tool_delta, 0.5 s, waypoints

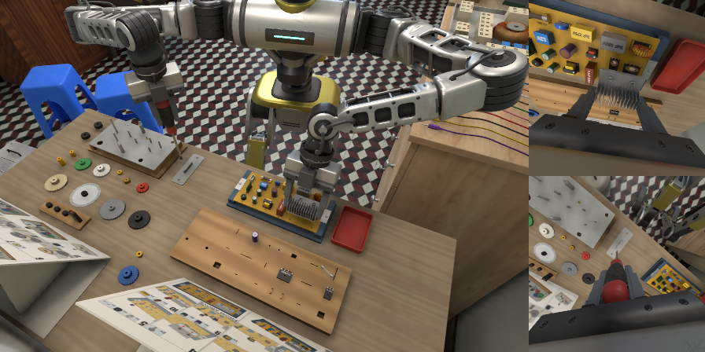R -242 485 584, 0 100 0, 91 0 41, 29. L 75 604 406, -14 94 -30, 90 0 -44, 69. Base. Camera 673, -2 77 64, 100 2 0

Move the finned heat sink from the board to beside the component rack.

R500500500500500499471 L470485489500500500490 B500500500
